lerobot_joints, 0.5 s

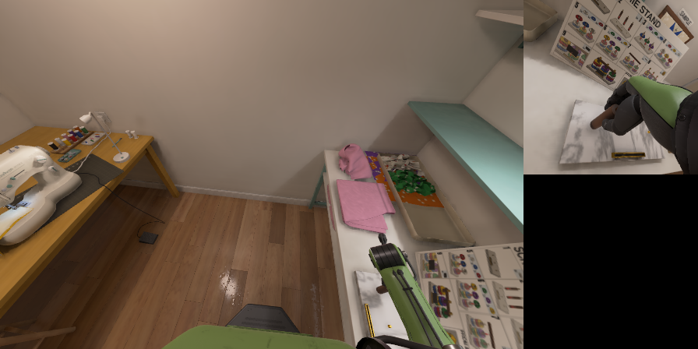R joints -14 34 107 -109 117, 284 -430 862, -1 0 -100, -40 -92 0, 17, tips 16 31 124, 24 63 125, 6 63 125, -10 43 56. Torso joints 823. Base. Head 5 48. Camera 130 5 1576, 67 6 -74, 9 -100 0
{"j1.pos": -14.1, "j2.pos": 33.5, "j3.pos": 106.5, "j4.pos": -108.8, "j5.pos": 116.8, "grip.pos": 17, "thumb_x.pos": 16.2, "thumb_y.pos": 31.4, "thumb_z.pos": 123.5, "index_x.pos": 23.9, "index_y.pos": 63.4, "index_z.pos": 125.3, "middle_x.pos": 6.1, "middle_y.pos": 62.8, "middle_z.pos": 124.6, "ring_x.pos": -9.8, "ring_y.pos": 42.7, "ring_z.pos": 55.6, "t1.pos": 822.5, "forward.pos": 0.0, "left.pos": 0.0, "turn_left.pos": 0.0, "pan.pos": 4.9, "tilt.pos": 48.0}

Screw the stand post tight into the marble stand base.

{"j1.pos": -13.7, "j2.pos": 33.2, "j3.pos": 106.1, "j4.pos": -109.5, "j5.pos": 117.8, "grip.pos": 19, "thumb_x.pos": 15.8, "thumb_y.pos": 30.2, "thumb_z.pos": 123.6, "index_x.pos": 23.9, "index_y.pos": 65.5, "index_z.pos": 125.4, "middle_x.pos": 6.1, "middle_y.pos": 64.9, "middle_z.pos": 124.9, "ring_x.pos": -9.8, "ring_y.pos": 42.5, "ring_z.pos": 55.7, "t1.pos": 822.5, "forward.pos": -0.1, "left.pos": 0.0, "turn_left.pos": 0.0, "pan.pos": 5.0, "tilt.pos": 48.1}
